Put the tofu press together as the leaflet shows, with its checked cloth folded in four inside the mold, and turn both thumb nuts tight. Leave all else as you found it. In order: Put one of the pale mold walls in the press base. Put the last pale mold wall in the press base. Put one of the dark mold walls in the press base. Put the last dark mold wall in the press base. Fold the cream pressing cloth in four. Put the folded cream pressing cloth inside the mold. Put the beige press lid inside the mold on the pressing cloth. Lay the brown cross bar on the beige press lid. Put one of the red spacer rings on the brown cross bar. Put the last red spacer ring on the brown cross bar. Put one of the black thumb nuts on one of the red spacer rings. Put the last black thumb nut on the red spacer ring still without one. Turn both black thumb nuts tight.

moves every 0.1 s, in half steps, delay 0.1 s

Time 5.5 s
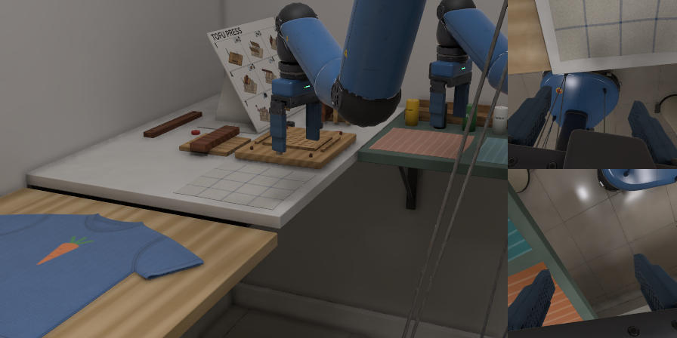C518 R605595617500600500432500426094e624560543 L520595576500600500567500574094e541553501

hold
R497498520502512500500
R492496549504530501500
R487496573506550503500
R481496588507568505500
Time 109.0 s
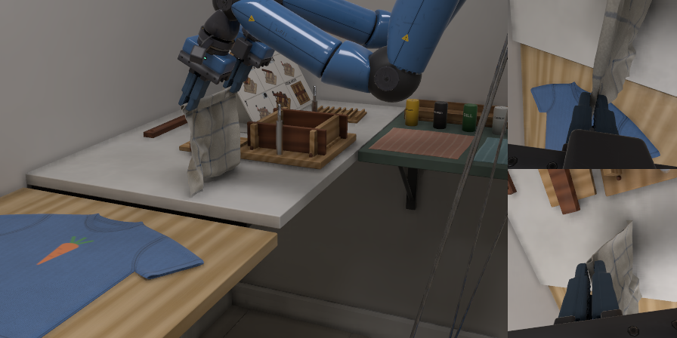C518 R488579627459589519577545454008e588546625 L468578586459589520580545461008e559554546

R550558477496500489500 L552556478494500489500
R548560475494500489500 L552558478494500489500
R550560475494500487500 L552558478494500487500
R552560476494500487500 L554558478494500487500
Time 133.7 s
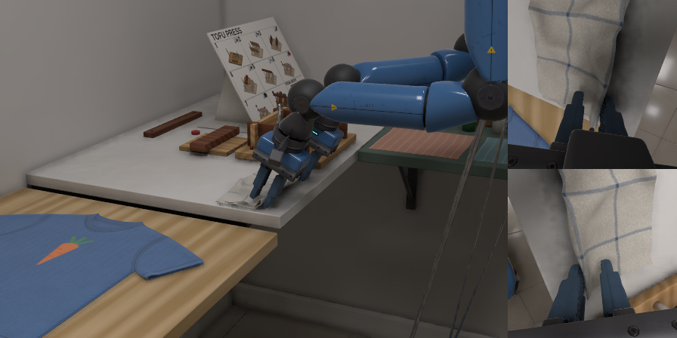C518 R523622610463591520420458543022e620558624 L502622572463591520580542458023e597559530

R502468502 L500474498
R507452509 L500460502500498500540
R521450523498504500500 L498462510498490498540
R538450540496510499500 L497468518497478495540
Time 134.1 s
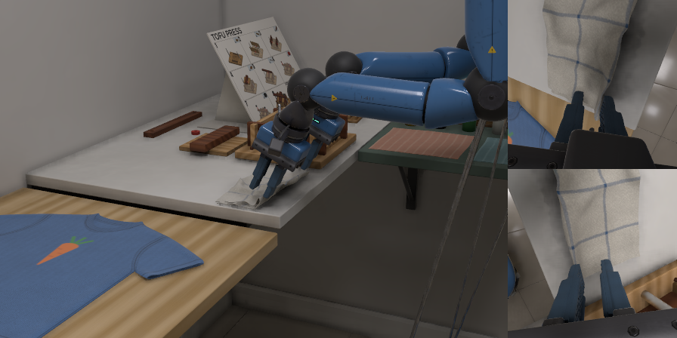C518 R524614612463591520420458543022e621558625 L502616572463591519581542459023e598559529

R557450561494520497500 L494474523498460490540
R571452580492528497500 L496478528496448485540
R578456587492532499500 L498484526496442483500
R580460589490536498500 L500488524498438484500
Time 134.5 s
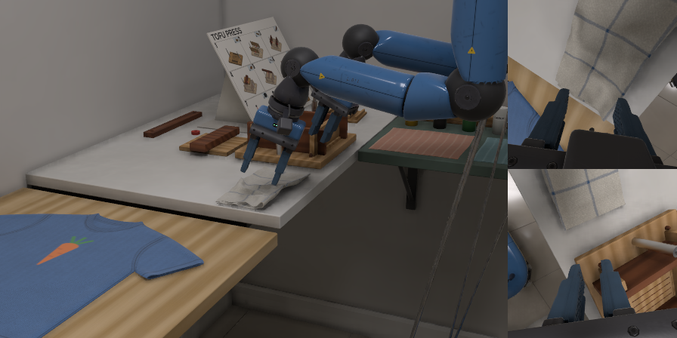C518 R537603626467592520428461558022e633560629 L501610578467594505593534486062e590560532

R582462589488538498500 L500488526501438482500
R582462589490540498500 L500488526505440483500
R584464590490540498500 L500490526507438483500
R585468590490540500500 L500492528507438483500
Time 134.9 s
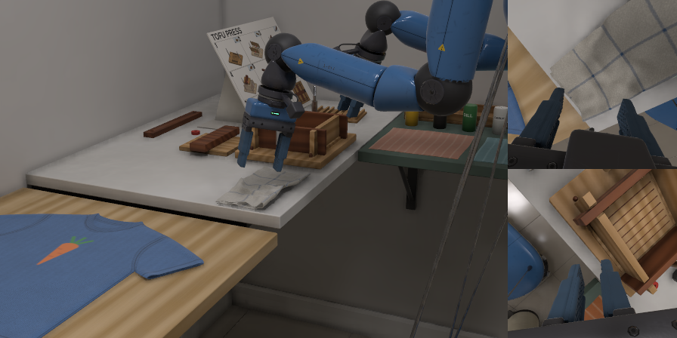C518 R555595645473594521448468579022e647559630 L501608583480598494592521532066e579559540

R585472590490538502500 L499494532508440485500
R582476589491534503500 L499494534510440487500
R578482587494530501500 L499494536512440488500
R569490577496524501500 L497496536512446490500
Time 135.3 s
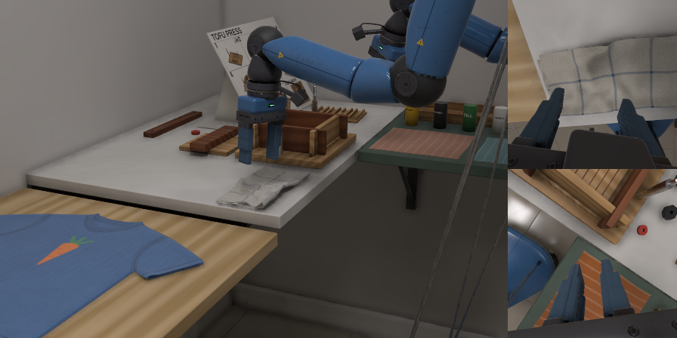C518 R574589665476595519472474592022e656557621 L501607591494600494569508572066e570557546

R552502560498516500500 L495502534509460493500
R534508540498510500500 L496504528507474495500
R517506519
L499500504502498500500
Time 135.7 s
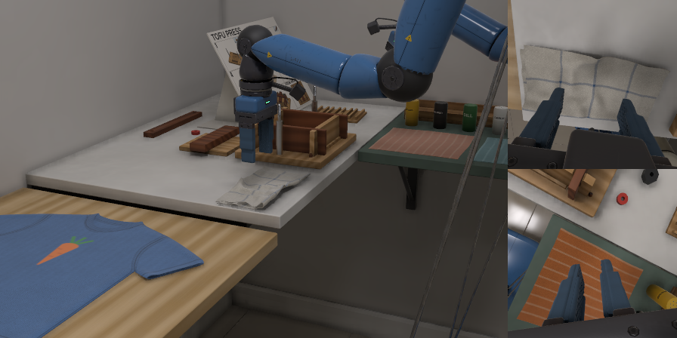C518 R584589676478596519482477596022e654557614 L500607597500600500547500588066e565556550

R500500502
hold
R500500500 L503510496500500500500
L509536493500498500500
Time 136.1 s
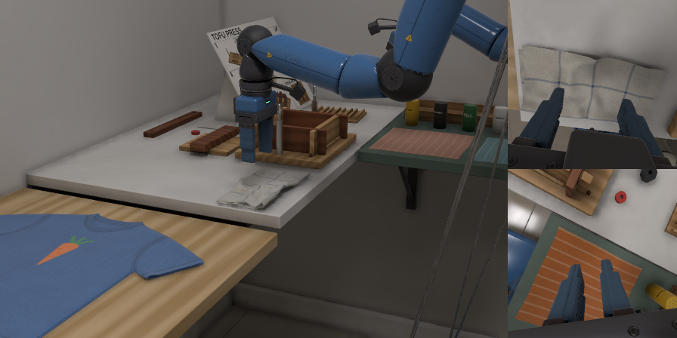C518 R585589676478596519482477596022e654557614 L501607597500600500547500588066e565555550

L515556492500496500500
L517556494500496500500
L513548494500496500500
L507538497
